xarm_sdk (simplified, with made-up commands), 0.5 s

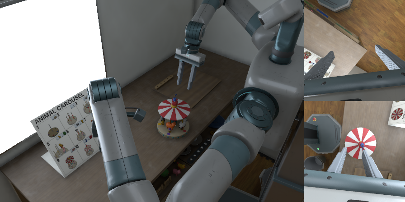R 421 -110 1052, 4 18 -98, 99 -16 1, 48. L 384 482 1154, 0 0 -100, -55 83 0, 128. Base. Camera 19 877 1818, 39 -67 -63, -86 -50 -1
right.set_servo_cartesian([421.3, -109.7, 1052.0, 179.6, -10.3, 80.6])
right.set_gripper_position(319)
left.set_servo_cartesian([383.6, 481.5, 1153.5, -179.9, 0.1, -146.5])
left.set_gripper_position(850)
base.move(0.0, 0.0, 0.0)

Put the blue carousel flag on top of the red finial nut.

right.set_servo_cartesian([383.2, -123.7, 1072.4, 179.9, -10.1, 80.6])
left.set_servo_cartesian([383.9, 481.3, 1153.8, -179.9, 0.1, -146.5])
base.move(0.2, -0.1, 0.0)
